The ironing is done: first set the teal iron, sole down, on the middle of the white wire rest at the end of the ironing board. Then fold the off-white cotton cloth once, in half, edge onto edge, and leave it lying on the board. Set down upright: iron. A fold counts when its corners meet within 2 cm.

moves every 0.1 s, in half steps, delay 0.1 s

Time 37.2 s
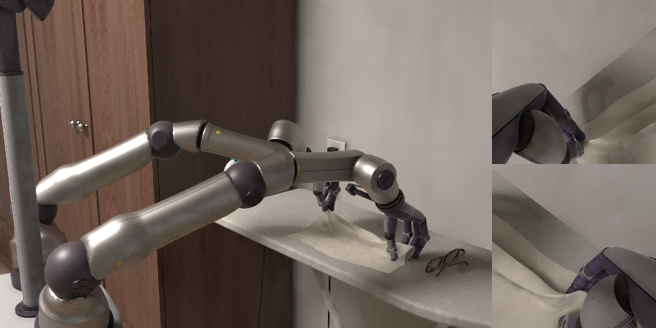C515 R591646593500600500581500559020t517531637i524567638m505568638r487568634 L554632644509599507420511441000t515455635i523441639m506438635r488444634

Rt500501500i500495500m500495500r500495500
R502506501t500500499i500495500m500495500r500495500 L500500500
Ri499495500m500495500r500495500
Ri499495500m500495500r500495500
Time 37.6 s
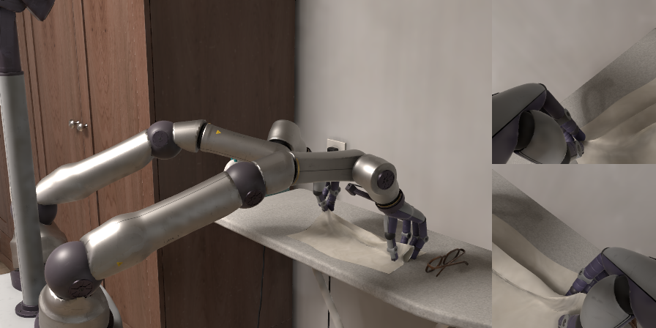C515 R591646594500600500581500559014t517531637i523560638m506562638r487561634 L553632644509599507420511441000t515455635i523441639m505438635r488444634

Ri499494500m500494500r500495500
Ri499494499m500494500r500495500
Rm500494500r500495500
Rt500504500i500499500m500499500
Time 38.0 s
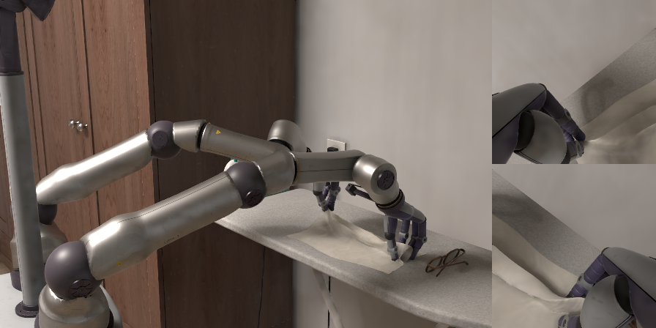C515 R591646594500600500581500559007t517531637i523553637m506556638r488555634 L553632644509599507420511441000t515455635i523441639m505438635r488444634

Rt500511498i500496499m500498498r500498500
Rt501518495i499492497m500496497
R500506500t502522494i499489496m500494497
Rm500495498
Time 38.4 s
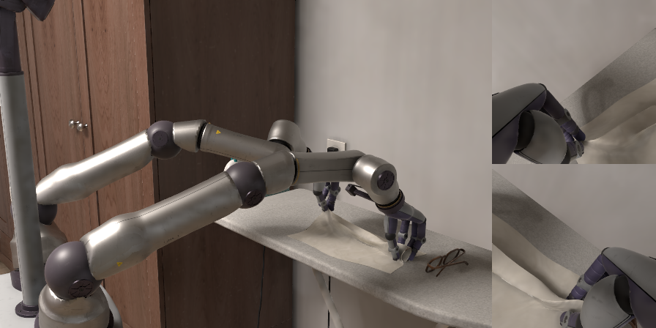C515 R591646593500600500581500559000t517536636i522551637m505552636r488553634 L553632644509599507420511441000t515455635i523441639m505438635r488444634

Rt502519494i499490496
Rt502520494m500496499
hold
hold
